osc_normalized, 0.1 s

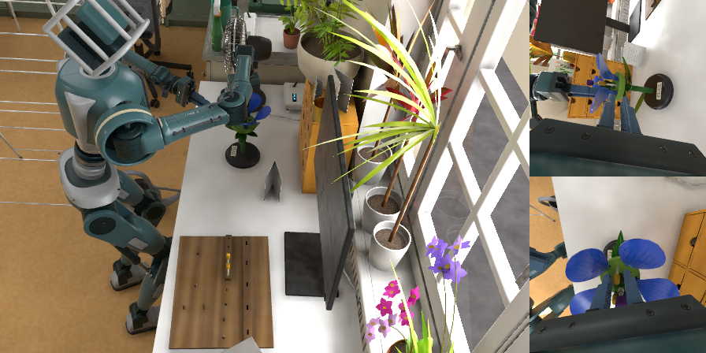R 518 28 974, 0 0 -100, 97 -22 0, 22. L 401 109 945, 54 -80 -24, -14 20 -97, 11. Base. Camera -127 -1315 2111, 35 61 -71, 89 -44 6

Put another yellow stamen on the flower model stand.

[-0.006, -0.003, 0.075, 0.000, 0.000, 0.000, 0.60, 0.000, 0.000, 0.000, 0.000, 0.000, 0.000, 0.80, 0.000, 0.000, 0.000]
